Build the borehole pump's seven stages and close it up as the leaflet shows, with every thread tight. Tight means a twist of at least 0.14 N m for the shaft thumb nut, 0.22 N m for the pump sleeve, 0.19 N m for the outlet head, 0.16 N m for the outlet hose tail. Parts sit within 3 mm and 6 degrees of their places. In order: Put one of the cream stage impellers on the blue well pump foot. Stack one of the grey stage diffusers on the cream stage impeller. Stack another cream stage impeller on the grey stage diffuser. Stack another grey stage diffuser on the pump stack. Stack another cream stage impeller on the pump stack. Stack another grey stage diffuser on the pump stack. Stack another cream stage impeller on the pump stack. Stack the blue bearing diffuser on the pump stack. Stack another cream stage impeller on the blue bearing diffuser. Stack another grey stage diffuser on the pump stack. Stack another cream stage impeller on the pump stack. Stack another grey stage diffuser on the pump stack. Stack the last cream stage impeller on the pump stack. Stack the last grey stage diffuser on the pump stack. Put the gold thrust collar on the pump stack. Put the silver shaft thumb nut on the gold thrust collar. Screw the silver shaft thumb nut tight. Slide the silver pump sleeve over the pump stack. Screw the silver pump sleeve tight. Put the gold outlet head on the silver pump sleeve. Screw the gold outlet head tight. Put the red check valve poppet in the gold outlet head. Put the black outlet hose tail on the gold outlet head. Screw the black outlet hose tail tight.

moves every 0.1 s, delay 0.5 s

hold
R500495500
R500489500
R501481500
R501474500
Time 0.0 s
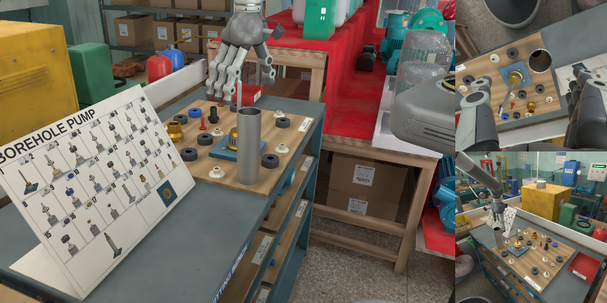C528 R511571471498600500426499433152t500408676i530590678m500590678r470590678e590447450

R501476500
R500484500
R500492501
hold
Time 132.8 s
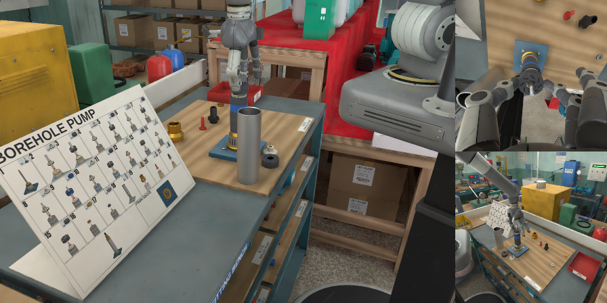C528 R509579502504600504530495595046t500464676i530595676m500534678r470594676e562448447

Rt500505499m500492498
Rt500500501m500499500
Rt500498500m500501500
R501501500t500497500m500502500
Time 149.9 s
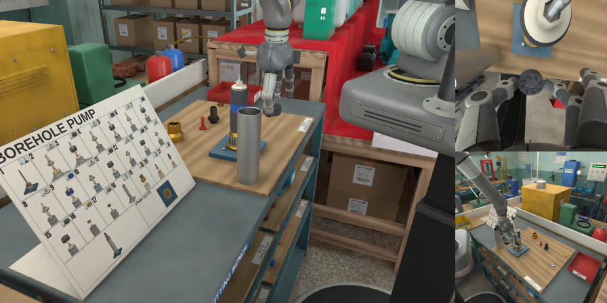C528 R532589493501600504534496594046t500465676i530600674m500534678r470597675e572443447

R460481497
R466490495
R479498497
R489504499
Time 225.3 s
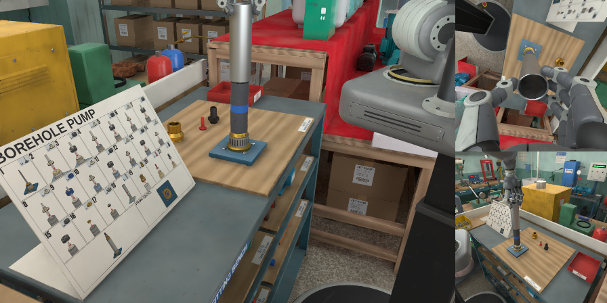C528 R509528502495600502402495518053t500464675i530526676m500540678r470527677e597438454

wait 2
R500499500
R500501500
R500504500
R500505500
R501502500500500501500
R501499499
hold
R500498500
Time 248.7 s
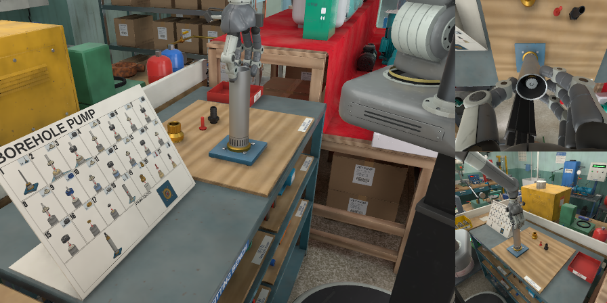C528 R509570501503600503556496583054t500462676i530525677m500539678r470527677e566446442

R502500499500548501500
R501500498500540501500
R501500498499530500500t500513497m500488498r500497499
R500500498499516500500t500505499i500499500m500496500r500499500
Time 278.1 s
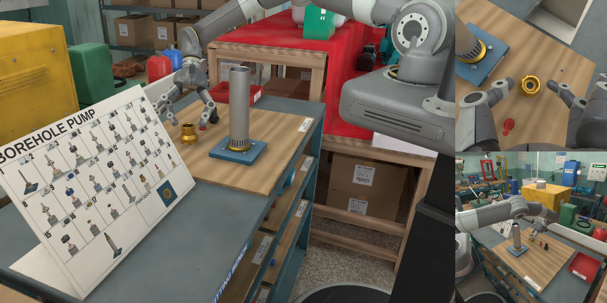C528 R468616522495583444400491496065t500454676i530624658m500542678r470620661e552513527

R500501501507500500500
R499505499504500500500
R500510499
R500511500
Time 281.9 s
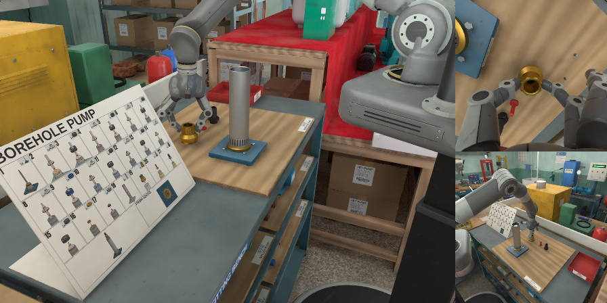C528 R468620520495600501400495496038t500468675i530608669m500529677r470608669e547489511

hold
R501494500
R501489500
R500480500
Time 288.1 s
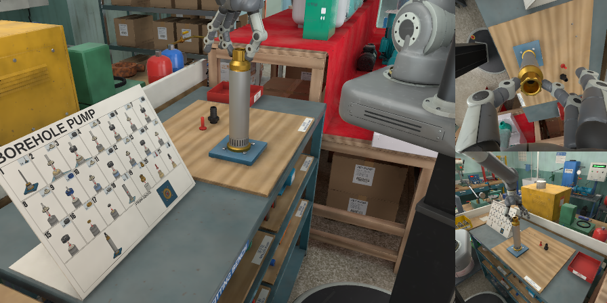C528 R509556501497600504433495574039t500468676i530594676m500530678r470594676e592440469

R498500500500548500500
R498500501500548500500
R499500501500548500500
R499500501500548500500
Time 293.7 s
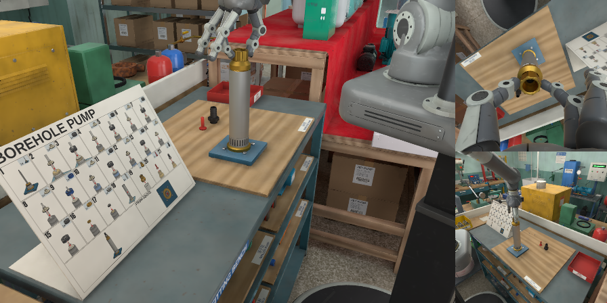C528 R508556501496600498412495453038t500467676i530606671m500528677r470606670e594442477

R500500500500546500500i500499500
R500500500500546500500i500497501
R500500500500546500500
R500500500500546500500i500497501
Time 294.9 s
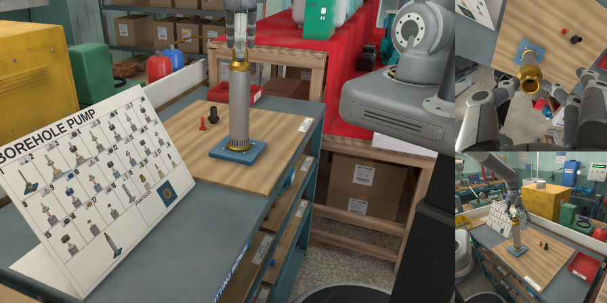C528 R509556501502600504515496599038t500467676i530595676m500528677r470595676e590441468

R500500500500550500500
R500500500500551500500
R500500500500550500500
R500500500500544500500
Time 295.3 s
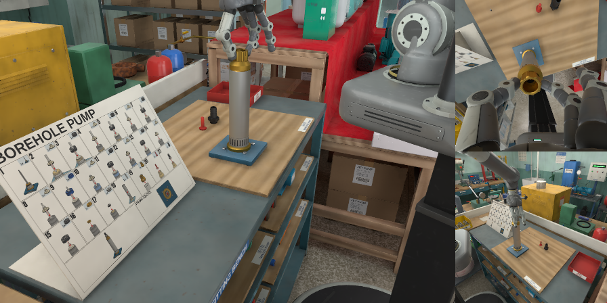C528 R509556501504600502578495562038t500467676i530595676m500528677r470595676e588441468

R500500500500536500500t500510497m500486496e501500501
R500500500500522500500t500505499m500493499
Rt500499500m500501500
Rt500498500m500502500
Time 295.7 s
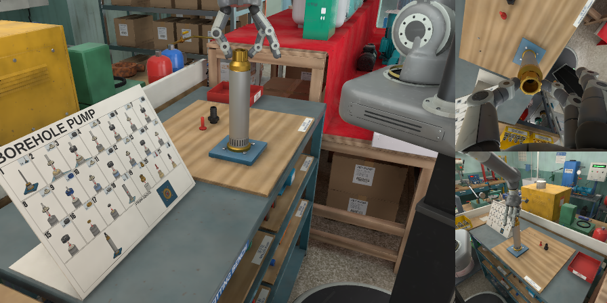C528 R509556500505600499600495498038t500467676i530595676m500528677r470595676e587441467

Rt500497500m500503500
R501500500500490500500t500496500m500503500
R500500500500475500500t500495500i500511494m500506500r500511495
R500500500500462500500i500517491r500520489
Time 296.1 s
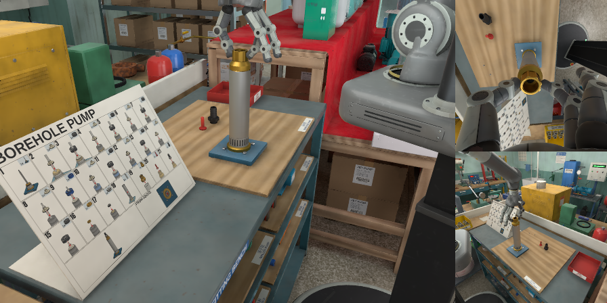C528 R509556500504600496584495446039t500467676i530595676m500529678r470595676e586441468

R500500500500454500500t500498500i500517490r500520488
R500500500500451500500i500515490r500516489
R500500501500451501500i500513490m500501500r500511491
R500500501500451501500i500510492r500507494
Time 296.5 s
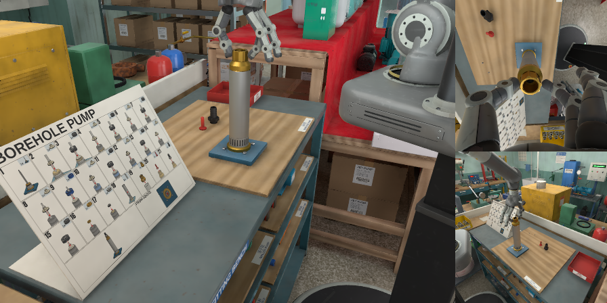C528 R509556500504600497590495457046t500463676i530595676m500532678r470595676e586441468

R500499501500451500500i500506495r500504496
R500499500500452500500e504500503
R500500500500452500500
R501500500500452500500i500501499
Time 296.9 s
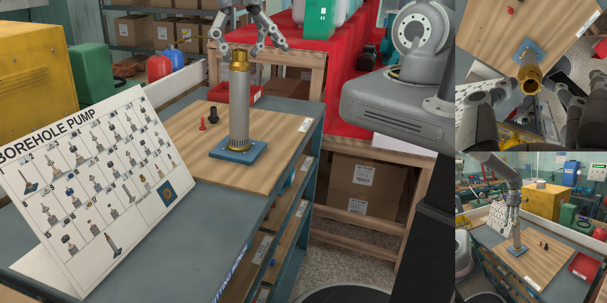C528 R509556500505600500596495526053t500461676i530616664m500537678r470619662e587441468

R500500500500452500500r500501500
R499500500500453500500
R499500500500454500500
R500500500500454500500
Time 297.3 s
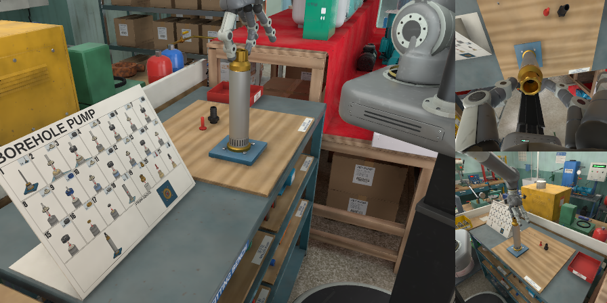C528 R509556501503600504552495585053t500461676i530624658m500537678r470624657e588441468

R500500500500454500500
R500500499500454500500e504500506
R500500500500454500500
R500500500500454500500
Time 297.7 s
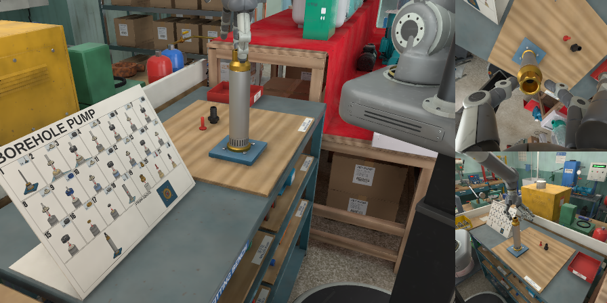C528 R509556502500600505481495598053t500461676i530625657m500537678r470625656e590441468

R500500499500453500500
R500500500500453499500
R500500500500453499500
R500500500500452500500e504503513
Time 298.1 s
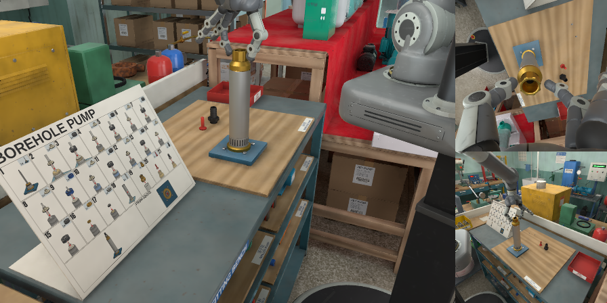C528 R508556502497600504426495567053t500461676i530625657m500537678r470625657e592440469

R501500500500451500500
R501500500500450500500
R500500500500455500500t500508500m500492500
R500500500500463500500t500512500m500489500
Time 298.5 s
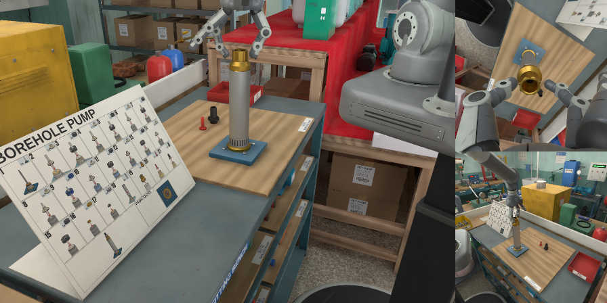C528 R508556502495600501400495492053t500461676i530625657m500537678r470625657e593441472

R500500500500475500500t500511500m500489500
R500500499500489500500t500501499i500499501m500499499r500499501
R499500499t500504498i500495504m500493497r500496503
Rt500509496i500493506m500486495r500492507
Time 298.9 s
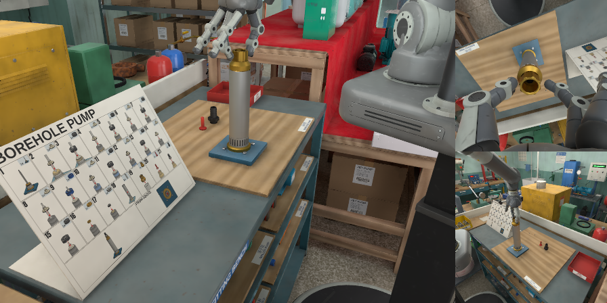C528 R508556501496600497434495425053t500461676i530625657m500537678r470625657e594442478

Ri500492506m500487496r500493506
R500499500500508500500t500515495i500492506m500481494r500492506
R499499500500522500500t500516495i500492506m500480493r500492506
R499499500500535500500t500518495i500492505m500477492r500493505
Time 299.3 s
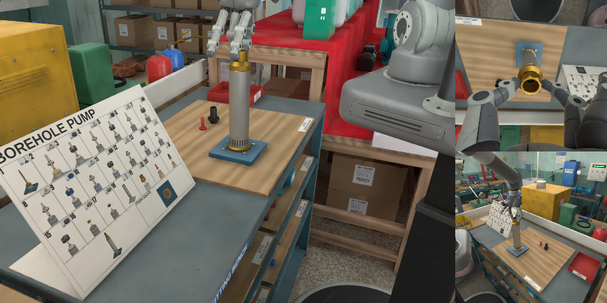C528 R508556501497600496460495409040t500467676i530624657m500530678r470625657e595443481

R499499500500545500500i500492505r500492505
R499499500500550500500t500518495i500492505m500477492
R499499500500549500500i500492505r500495503
R499499500500549500500i500492504r500494503
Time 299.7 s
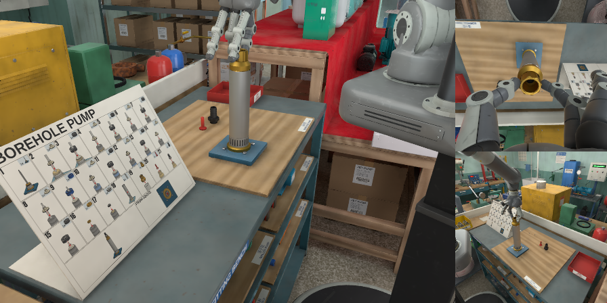C528 R508556501497600496451495413038t500467675i530614665m500528677r470614666e595443481

R499499500500548500500i500491504
R499499500500547500500r500495502
R499499500500546500500r500495502
R500499500500546500500r500495502e499500497
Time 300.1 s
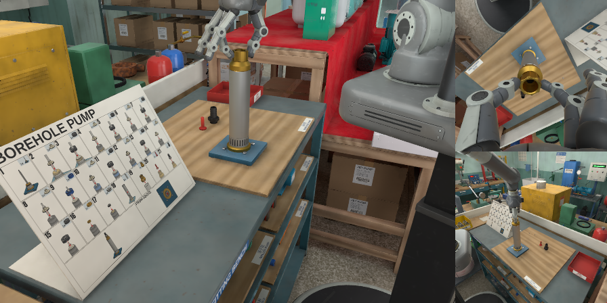C528 R508556501495600499406495465037t500467675i530605671m500528677r470606671e593442475

R500499500500547500500
R500499500500547500500
R500499500501546500500
R500499500501546500500
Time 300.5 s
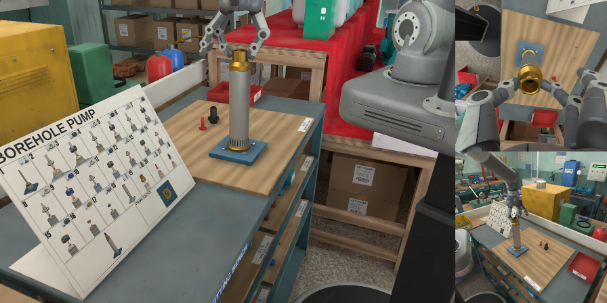C528 R508557502496600502407496538037t500467675i530595675m500527677r470599674e592441471

R500499500500547500500
R500499500500547500500
R500499500500548500500
R500499500500549500500
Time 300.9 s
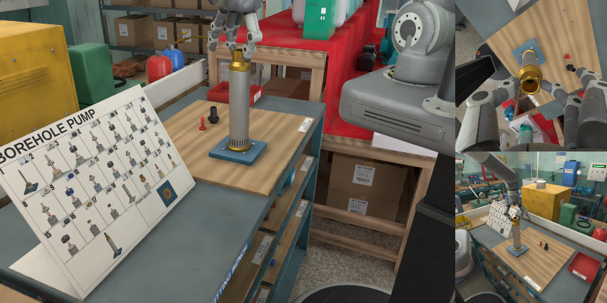C528 R509557502499600504456496590037t500467675i530595676m500528677r470596676e591441469

R500499500500548500500
R500499500500548500500
R501499500500549500500
R501499500500549500500
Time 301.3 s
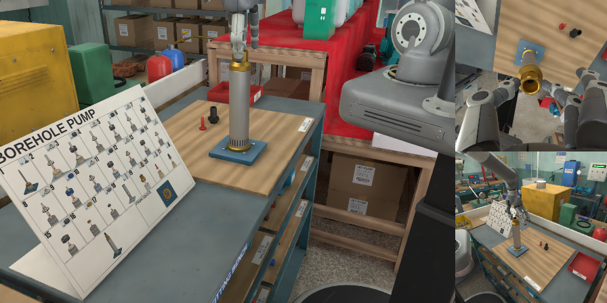C528 R509557501502600504526495596037t500468675i530595676m500528677r470595676e589441468

R501499499501549500500e500500501
R500499499501550500500
R500499499500547500500
R500499499500539500500
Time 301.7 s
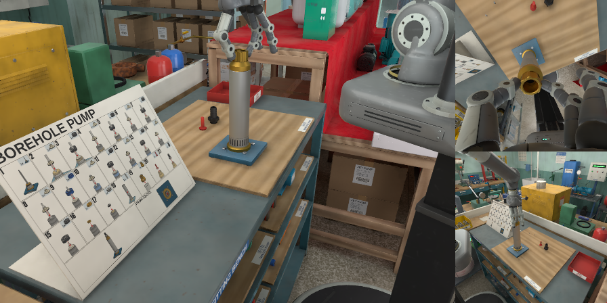C528 R509557501505600501585495552037t500468675i530595676m500528677r470595676e587441468

R500499499500528500500t500511497m500485496
R501499500500514501500t500502500m500497500
Rt500499500m500501500
Rt500498500m500502500
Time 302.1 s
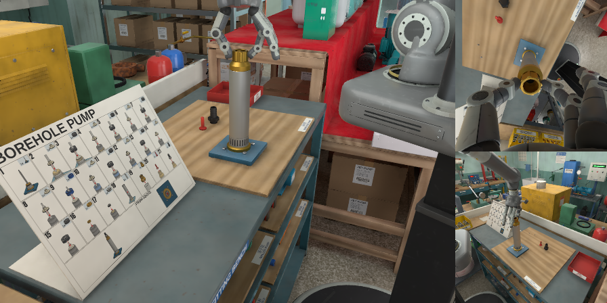C528 R509557500505600498597495478037t500468675i530595676m500528677r470595676e587441468

R500500500500494500500t500497499m500503499
R500500500500480500500t500495500i500505498m500506500r500505497
R500500500500467500500t500495500i500515492r500516492
R500500501500457500500t500497500i500517491m500505501r500517490
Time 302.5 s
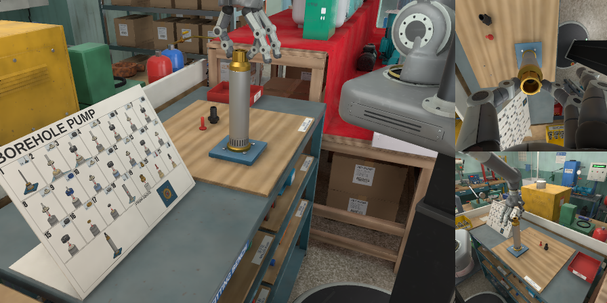C528 R509557500503600497584495446038t500467676i530595676m500529677r470595676e586441467

R500500501500451500500i500516490r500516490
R500500500500450500500i500513491r500514489
R500500501500450500500i500512491r500511491
R500500501500451500500
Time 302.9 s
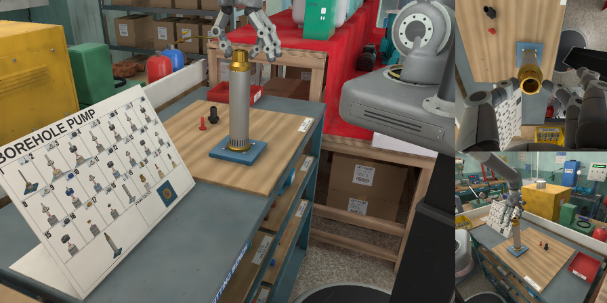C528 R509556500504600497594496465048t500462676i530598675m500533677r470598674e587441467

R500500501500451500500i500504496r500504497
R500499500500452500500e505500503
R500499499500453500500i500501499
R500500500500453500500
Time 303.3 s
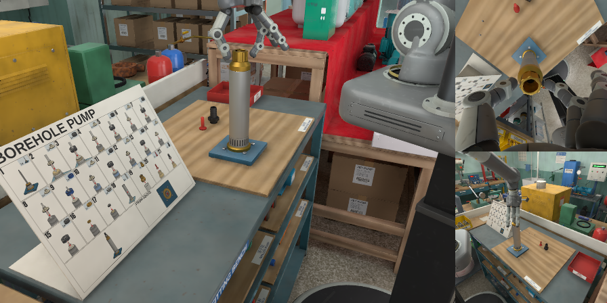C528 R509557500505600501592495538053t500460676i530618662m500537678r470619661e587441468

R499500500500453500500
R500500500500453500500
R500500500500453500500
R500500500500454500500
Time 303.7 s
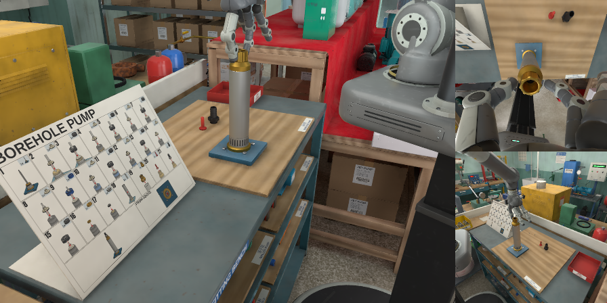C528 R509556501503600504541495591053t500460676i530623658m500537678r470625656e589441468

R500500500500453500500
R500500500500453500500e504501507
R500500500500454500500
R500500500500454500500
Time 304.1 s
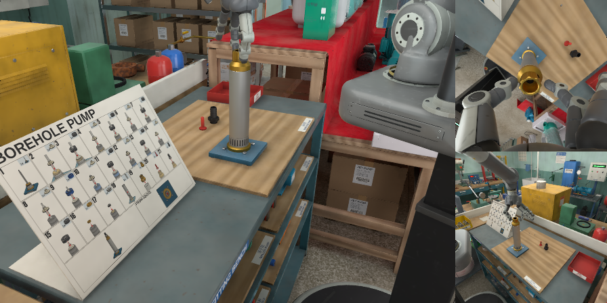C528 R509556502499600505469495595053t500460676i530625657m500537678r470625657e590441468

R500500499500453499500
R500500499500452499500
R500500500500452500500
R501500500500452500500
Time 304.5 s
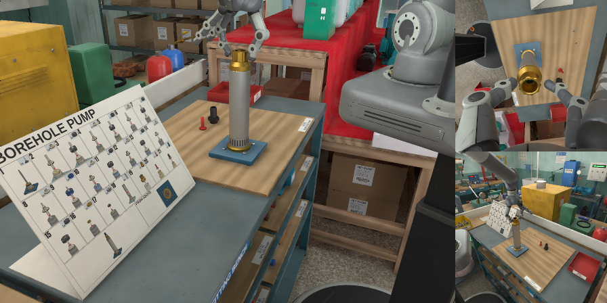C528 R508556502496600504418495557053t500460676i530625657m500537678r470625657e592441470

R501500499500451500500e504504516
R500500500500452500500t500503500m500497500
R500500501500458500500t500511500m500489500
R500500500500467500500t500511500m500488500
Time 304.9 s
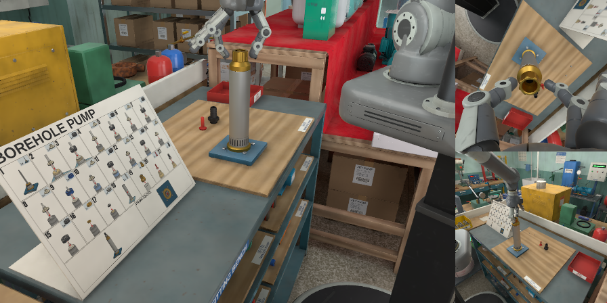C528 R508557501495600500402495479053t500460676i530625657m500537678r470625657e593441473

R500499499500481499500t500501500m500498500
Rt500505498i500497503m500492497r500498502
Rt500512496i500493506m500482493r500494505
R500500499500500500500t500518495i500493506m500475491r500491508
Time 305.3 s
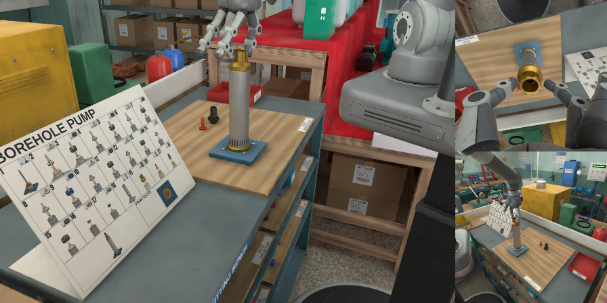C528 R508556501496600497436495423053t500461676i530625657m500536678r470625657e595443479

Rt500517495i500492506m500477492r500492506
R500499500500502500500t500519495i500492506m500476492r500492506
R500499500500513500500i500492506r500492506
R500499500500527500500i500492505r500492505
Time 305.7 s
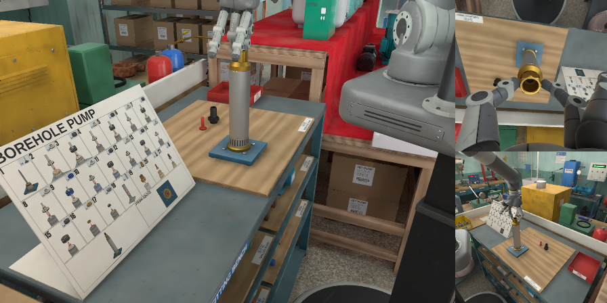C528 R508556501498600496464496407040t500466676i530623658m500529677r470624658e595444482

R499499499500539500500i500492505m500475491r500492505
R499500499500547501500i500493504
R499500500500549501500i500493504r500494504
R499499500500549500500
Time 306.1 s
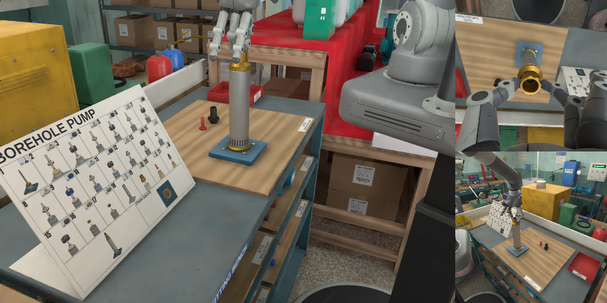C528 R508557501498600496463496407038t500467675i530615665m500528677r470614665e595444482

R499500500500548500500i500495502r500497502
R499500500500548500500i500496502r500500499
R500500500500548501500
R499500500500547501500i500496501r500499500
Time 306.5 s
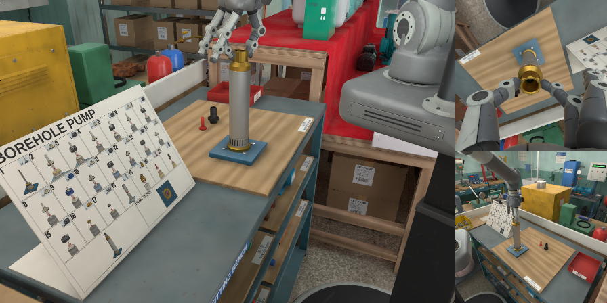C528 R508557501495600499414495449037t500467676i530604672m500528677r470605672e594442477

R499499500500546500500i500497501r500495502
R499500500500546500500
R499500500500546500500r500495502e499500499
R500500500500547500500
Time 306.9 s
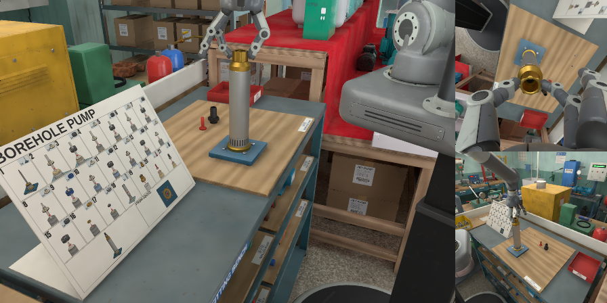C528 R508557502496600502402496522037t500467676i530598675m500528677r470601674e592441472

R500500500500547500500
R500500500501547500500
R500500500501545500500
R500500500500542500500
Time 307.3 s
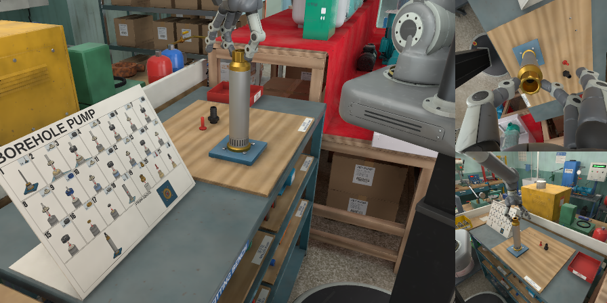C528 R509557502498600504441496581038t500467676i530595676m500528677r470597675e591441469

R500500500500536500500
R500500500500529500500
R500500500500526500500
R500500500500526500500
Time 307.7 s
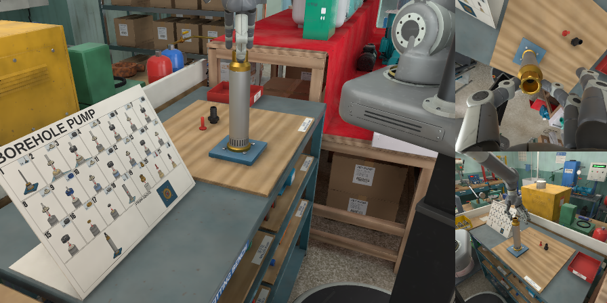C528 R509557501502600505510495599037t500467676i530595676m500528677r470595676e589441468

R500500500500526500500
R500500500500527500500
R500500500500527500500
R501500500501527500500
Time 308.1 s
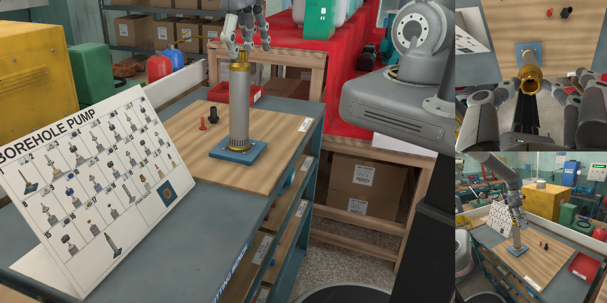C528 R509557501504600503558495581037t500468676i530595676m500528677r470595676e588441468

R501499500501527500500
R500500500500527500500
R500500501500527500500
R500500500500527500500e500500503
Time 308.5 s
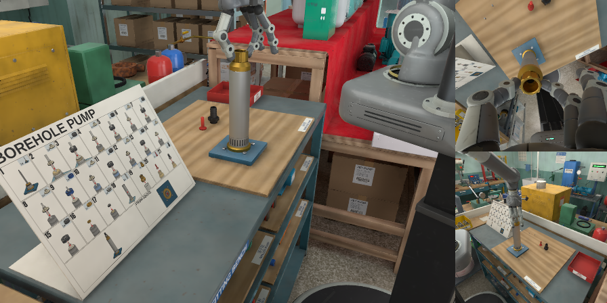C528 R509557501505600501586496551037t500468676i530595676m500528677r470595676e587441468

R500500502500528500500
R501500503500528500500
R500500500500527500500
R500500498500526500500
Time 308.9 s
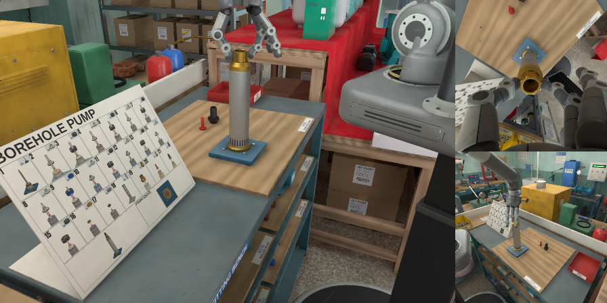C528 R509557500505600500599495513037t500468676i530595676m500528677r470595676e587441467

R500500498500516500500
hold
hold
Rt500513496m500481494
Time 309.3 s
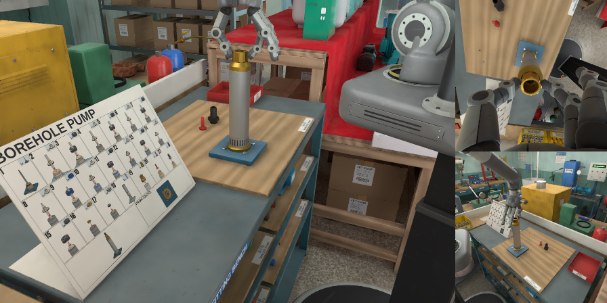C528 R509557501504600498596495472037t500468676i530595676m500528677r470595676e586441468

Rt500505499m500493499
Rt500499500m500501500
R500499500t500498500m500502500
R501493503t500497500m500503500
R502488508500501500500t500500499m500500499
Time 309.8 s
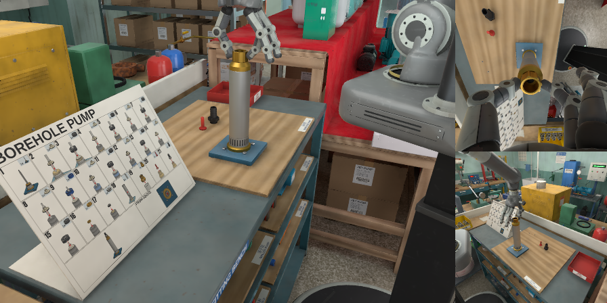C528 R509557500504600497589495455037t500468676i530595676m500528677r470595676e586441467

R502493518t500496500i500504498m500505500r500504498
R501505528t500498500i500511494m500504500r500511494
R499520536t500498500i500515492r500514492
R499531539499499499500t500500501i500526483m500500501r500525483
R498536538t500504499i500518487m500494499r500519487
R495538537t500503500i500512490m500497500r500513490
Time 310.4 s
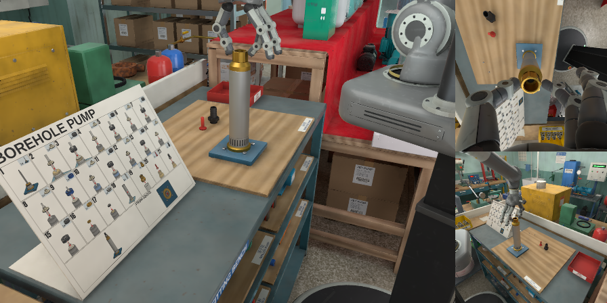C528 R509555501504600497589495454043t500465676i530595676m500531678r470595676e587441467

R489540533501499500500t500504499i500503497m500495499r500504497e480522536
R483541530t500509498i500500499m500488497r500495504
R478540527t500501500i500505496m500499500r500501499
R474539523501499501500t500505499i500503497m500493499r500497502
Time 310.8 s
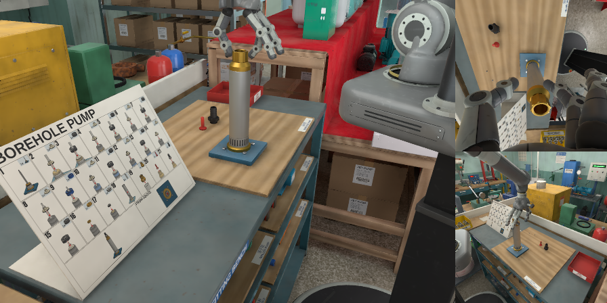C528 R509561516505600496589494455049t500463676i530613666m500535678r470611667e582445477

R468538518t500500501i500507494m500503502r500504497
R464538515501499500500t500502500i500504496m500497500r500501499
R463539512t500507499i500501499m500489497r500495504
R465539510t500500501i500503498m500501501r500501499e472540515
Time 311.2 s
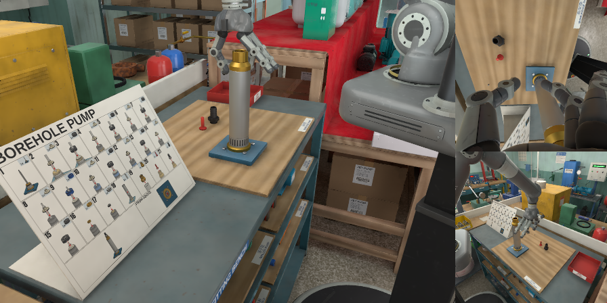C528 R505579531506600496589493456036t500468675i530619662m500527677r470623659e572455493

R472536507t500503500i500500499m500496500r500501500
R479531505t500500501i500502498m500505502r500504497
R488523503t500503499i500500499m500496499r500499500
R494515500500499501500t500500501i500505496m500504501r500501499
